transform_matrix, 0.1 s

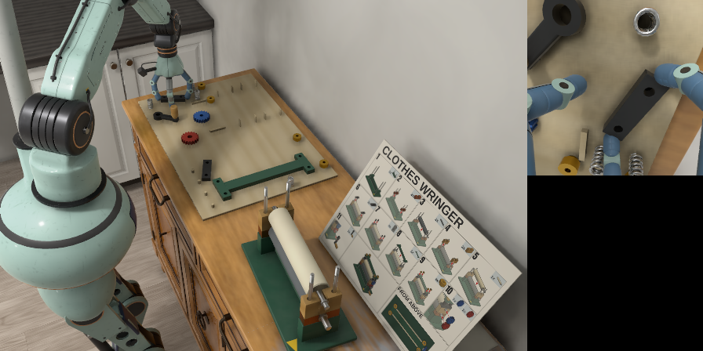R 367 414 27, -5 -13 -99, 37 92 -14, 74, tips 0 -37 145, 44 21 146, -45 21 146. Base. Camera -50 -1070 1061, 33 67 -67, 90 -44 1
matrix: -0.929 0.365 -0.051 0.367 0.369 0.920 -0.130 0.414 -0.001 -0.140 -0.990 0.027; gripper: 0.074; thumb: 0.000 -0.037 0.145; index: 0.044 0.021 0.146; middle: -0.045 0.021 0.146
base: 0.000 0.000 0.000

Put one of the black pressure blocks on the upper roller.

matrix: -0.929 0.365 -0.051 0.367 0.369 0.920 -0.130 0.413 -0.001 -0.140 -0.990 0.052; gripper: 0.060; index: 0.032 0.019 0.145; middle: -0.032 0.018 0.145
